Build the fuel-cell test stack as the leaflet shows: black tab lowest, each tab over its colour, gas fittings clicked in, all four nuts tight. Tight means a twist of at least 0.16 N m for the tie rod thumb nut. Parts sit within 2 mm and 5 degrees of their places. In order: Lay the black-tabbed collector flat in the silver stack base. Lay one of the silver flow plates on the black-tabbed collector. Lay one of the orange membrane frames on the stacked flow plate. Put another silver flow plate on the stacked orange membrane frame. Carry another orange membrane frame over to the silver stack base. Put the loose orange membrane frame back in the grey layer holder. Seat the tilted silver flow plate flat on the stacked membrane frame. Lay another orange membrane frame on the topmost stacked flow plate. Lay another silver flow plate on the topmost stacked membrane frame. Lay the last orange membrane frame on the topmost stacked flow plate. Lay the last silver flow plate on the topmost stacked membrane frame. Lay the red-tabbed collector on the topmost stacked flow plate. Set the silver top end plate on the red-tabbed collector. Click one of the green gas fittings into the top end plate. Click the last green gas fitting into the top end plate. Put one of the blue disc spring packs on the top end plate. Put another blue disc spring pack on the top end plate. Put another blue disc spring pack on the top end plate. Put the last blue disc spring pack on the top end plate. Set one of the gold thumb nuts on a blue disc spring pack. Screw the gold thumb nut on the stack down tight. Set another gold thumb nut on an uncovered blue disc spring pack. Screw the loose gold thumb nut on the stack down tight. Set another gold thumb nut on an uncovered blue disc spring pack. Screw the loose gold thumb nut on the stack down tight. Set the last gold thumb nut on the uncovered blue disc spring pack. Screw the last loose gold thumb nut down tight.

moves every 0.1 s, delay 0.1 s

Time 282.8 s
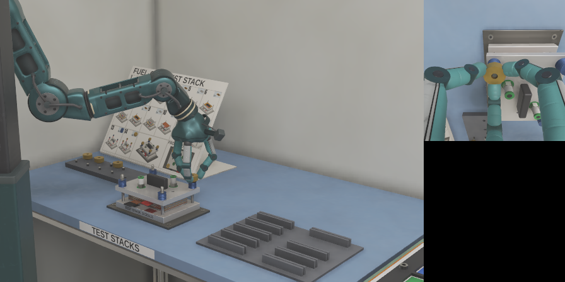C516 R488639655500600500406500467022t500480650i518510650m486508649e406588639

Rt500519490i475485484m523487485
Rt500507497i491494496m509495496
Rt500499500i500500501m500500501
Rt500499500i501500500m499500500
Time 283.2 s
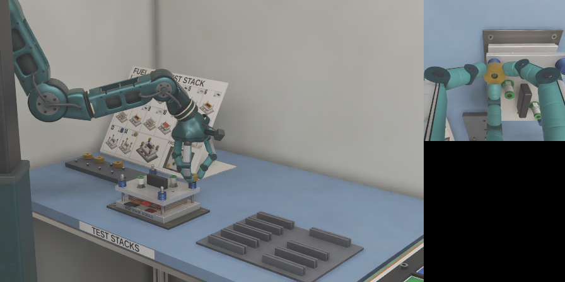C516 R488639655500600500406500467023t500479651i518511651m485509650e406588639

Rt500498500i501501500m499501500
Rm500500499
hold
Rm501499499
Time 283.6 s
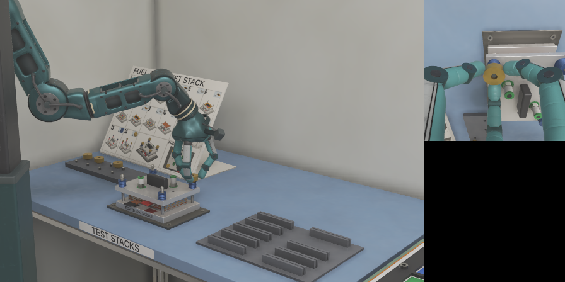C516 R488639654500600500405500468028t500477651i520511651m482510651e406588639

R500499500m502499499
R500494500
R499488501500499500500t500499500i501501500m501500499
R494487509500496500500
R487491518500493500500i503501500m496502500
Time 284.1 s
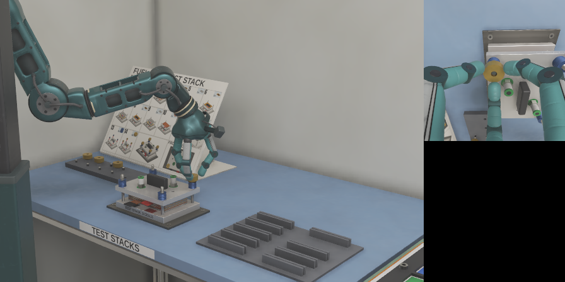C516 R488635655500600500406500467028t500476651i520512651m483510650e406588640

R479496529500488501500t500498501i503502501m494503502
R473498537499483501500t500497501i503502501m494504502
R472500538499481501500t500497501i503502501m495503502
R474500536499481501500t500497501
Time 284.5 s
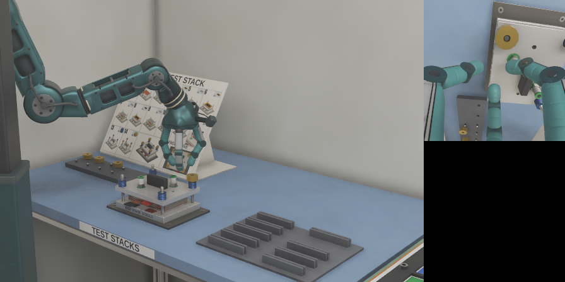C516 R477633668500600498415499448036t500474652i523513652m478513651e400590642

R476500534499481501500
R477500533500481501500
R477500531500482501500
R477500531499482501500
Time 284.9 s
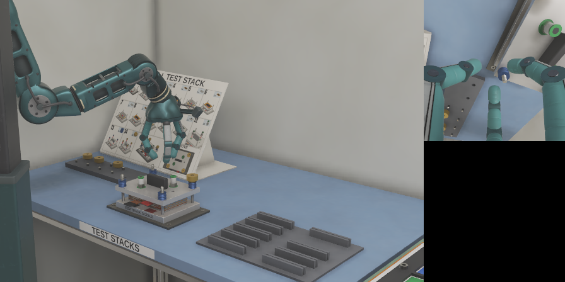C516 R468633681500600497431497428040t500472652i525514652m476514652e397591644

R478500531500481501500
R479500531500481500500
R478500530500481500500
R478500530501481500500
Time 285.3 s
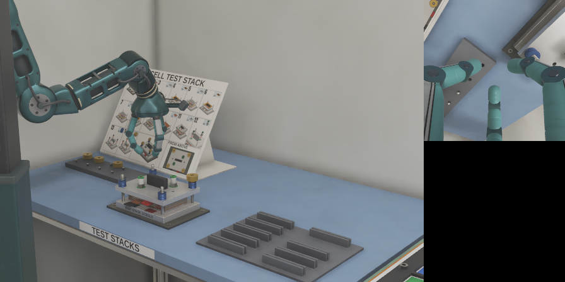C516 R457633695500600495454496411040t500471652i525514652m476514652e395591647

R478500531501481500500
R477500531501481500500
R477500531501481500500
R477500532501482500500
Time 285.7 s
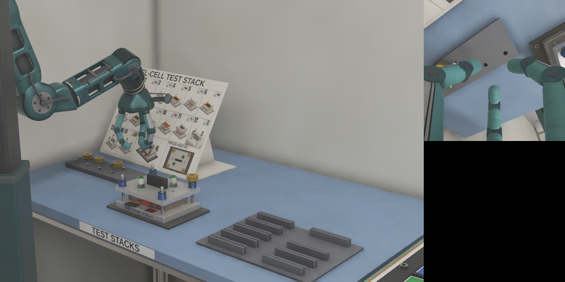C516 R447634708502600496482497402040t500471652i525514652m476514652e394590651

R475500535502482500500
R474504536502482501500
R477518532502486502500
R482531526502492502500
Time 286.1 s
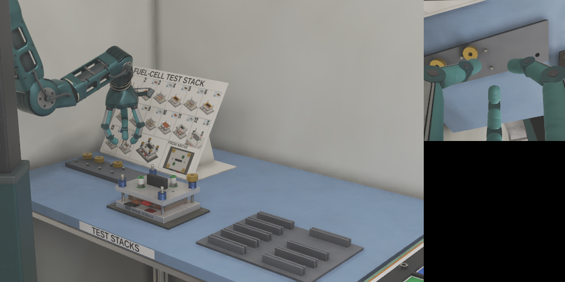C516 R436634723503600498510498401040t500471652i525514652m476514652e394589657

R489534515501497502500
R496528505
R500516500501501501500
R500505499
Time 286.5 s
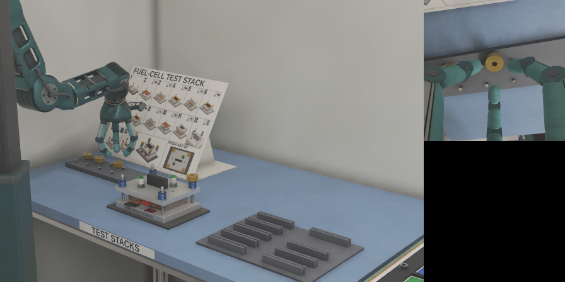C516 R430647731500600499518499402040t500471652i525514652m476514652e394588660

hold
hold
R500506500500496500500
R501511500500492500500t500501500
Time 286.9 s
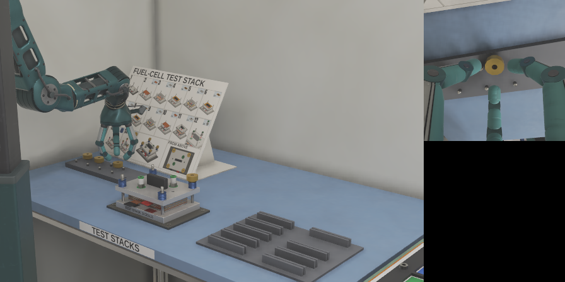C516 R430649730500600500517500402040t500471652i525514652m476514652e394588660

R501514500500493500500
R501514500
R501509499
hold
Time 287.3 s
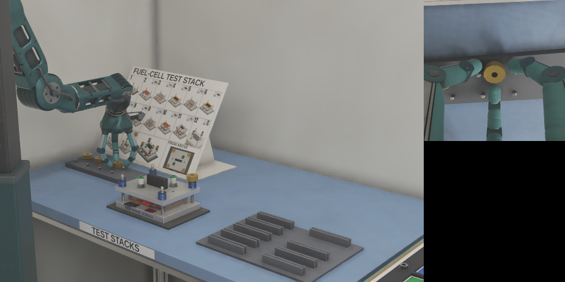C516 R431655730500600500526500403040t500472652i525514652m476514652e396587662

hold
Rt500503500i499499500m501499500
Rt500505500i497498500m503498500
Rt500505500
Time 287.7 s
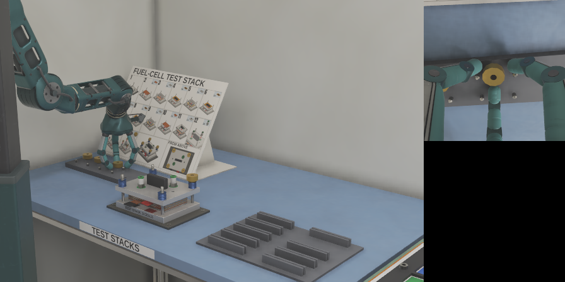C516 R431655730500600500526500403039t500473652i525514652m476514652e396587661

Rt500505500i497498500m503498500
Rt500505500i497498500m503498500
Rt500505500i497498501m503498501
Rt500505500i497498501m503498501
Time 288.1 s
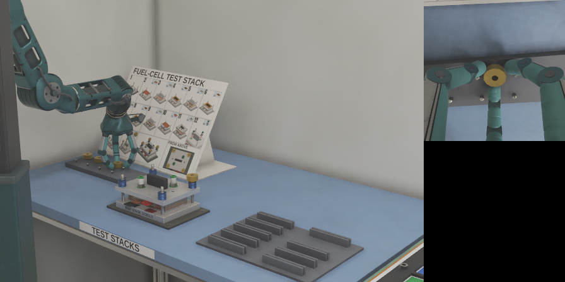C516 R431655730500600500526500403029t500480653i521512652m480512652e396587661

Rt500501500i496498500m504498500
Rt500503498i496498498m504498498
Rt500509495i489493494m511493494
Rt500516493i482490490m518489490
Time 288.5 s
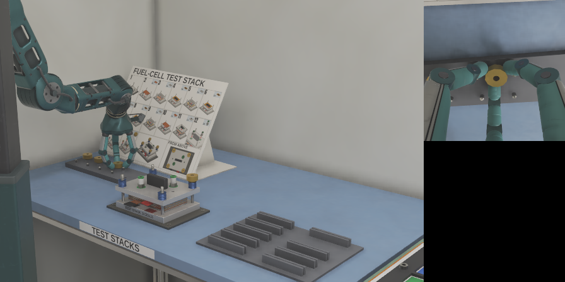C516 R431655730500600500526500403024t500482652i519511652m482511652e396587661

Rt500517492i480488488m520488488
R500497501
R500487501m519489489
R500475500
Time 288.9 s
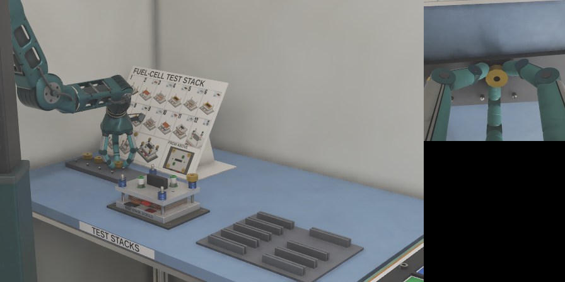C516 R431654730500600500526500403022t500483652i518511652m483510652e396587661

R500462499500498500500
R502455495500497500500
R510463481500497500500
R519476466499496500500
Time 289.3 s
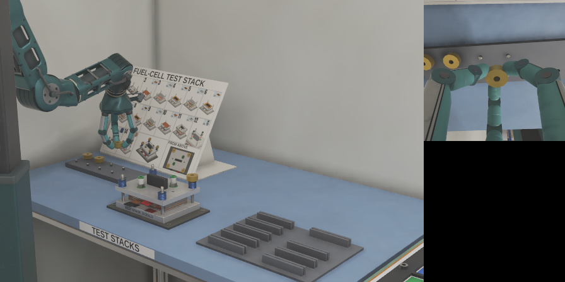C516 R433636727500600501529500404022t500483652i518511652m483510652e396588659

R524487458499495500500
R525494455500495501500
R525498454500495501500
R524500454499495500500
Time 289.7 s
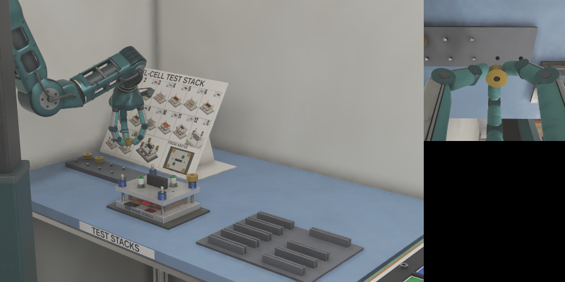C516 R442632710500600501535501406022t500483652i518511652m483510652e398589654

R525501454499495500500
R525500455499495500500
R525500455499496500500
R524501457499497500500
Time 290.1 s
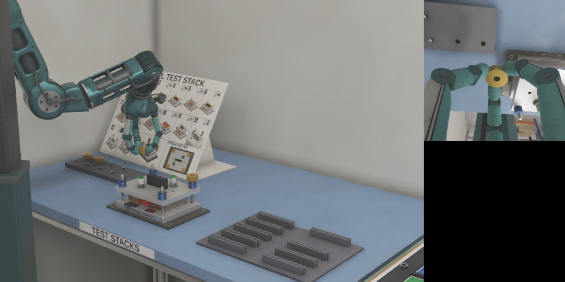C516 R454632690500600501542501409022t500483652i518511652m483510652e402589648

R519502465
R513503476499499500500
R506503488
hold
